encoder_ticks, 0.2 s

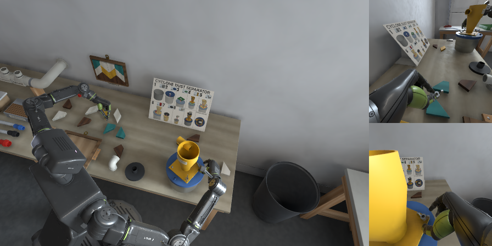R joints 53 50 -35 77 95 -65 9, 587 -268 189, -7 61 -79, 98 20 7, 22, tips 15 21 124, 15 73 125, 6 43 71, -10 41 62, -22 39 56. L joints 59 86 -72 82 141 -66 -38, 399 419 127, -26 -51 -82, -88 47 -1, 0, tips 16 -40 124, 16 -53 125, 7 -45 62, -10 -43 56, -22 -42 51. Torso joints 402. Base. Camera 71 -547 1314, 46 40 -80, 73 -68 7
2656,2620,1654,2922,3125,1314,2145,22,15,21,124,15,73,125,6,43,71,-10,41,62,-22,39,56,2716,3028,1234,2982,3649,1301,1618,0,16,-40,124,16,-53,125,7,-45,62,-10,-43,56,-22,-42,51,402,0,0,2048

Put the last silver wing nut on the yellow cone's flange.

2656,2620,1654,2922,3125,1314,2145,22,15,20,124,15,73,126,6,43,73,-10,42,65,-22,40,58,2716,3028,1234,2982,3649,1301,1618,1,19,-60,116,20,-33,116,7,-45,63,-10,-43,56,-21,-42,50,402,0,0,2048
